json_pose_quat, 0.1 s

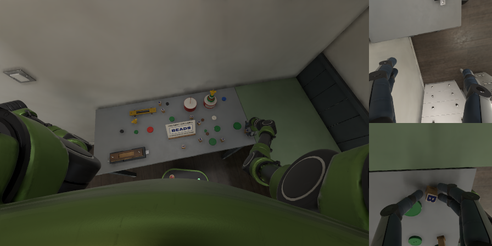R 489 -424 29, 0 0 -100, -95 -32 0, 27, tips 0 -23 146, 12 21 147, -12 21 147. L 251 741 262, 0 0 -100, -100 0 0, 126, tips 0 75 145, 12 -74 147, -12 -74 147. Base. Camera 92 6 1029, 39 3 -92, 8 -100 0
{"right": {"position": [0.489, -0.424, 0.029], "rotation": [0.000, -0.812, 0.584, 0.002], "gripper": 0.027, "thumb": [0.000, -0.023, 0.146], "index": [0.012, 0.021, 0.147], "middle": [-0.012, 0.021, 0.147]}, "left": {"position": [0.251, 0.741, 0.262], "rotation": [0.001, 0.707, -0.707, 0.000], "gripper": 0.126, "thumb": [0.000, 0.075, 0.145], "index": [0.012, -0.074, 0.147], "middle": [-0.012, -0.074, 0.147]}, "base": [0.000, 0.000, 0.000]}

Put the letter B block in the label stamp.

{"right": {"gripper": 0.023, "thumb": [0.000, -0.019, 0.146], "index": [0.012, 0.017, 0.147], "middle": [-0.012, 0.017, 0.147]}, "left": {"position": [0.251, 0.742, 0.262]}}
